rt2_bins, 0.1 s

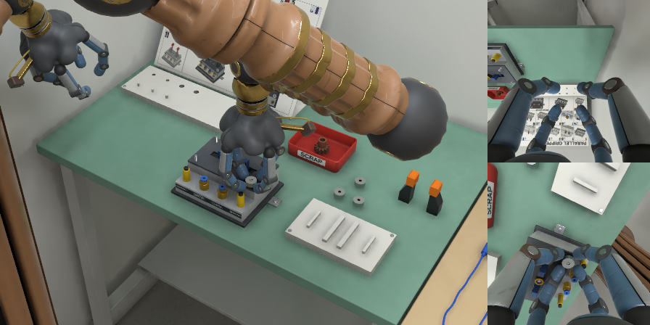R 495 -67 78, -1 -1 -100, -97 24 1, 30, tips 0 -25 179, 25 0 179, 0 25 179, -25 0 178. L 380 303 221, 46 7 -88, -72 61 -33, 50, tips 0 35 179, 35 0 179, 0 -35 179, -34 0 179. Base. Camera -348 -800 1102, 56 50 -66, 67 -74 0

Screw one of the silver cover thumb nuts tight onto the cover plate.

0 128 128 128 128 128 128 222 128 130 128 126 128 128 128 126 128 130 128 128 128 128 128 128 128 128 191 128 128 128 128 128 128 128 128 128 128 128 128 128 128 128
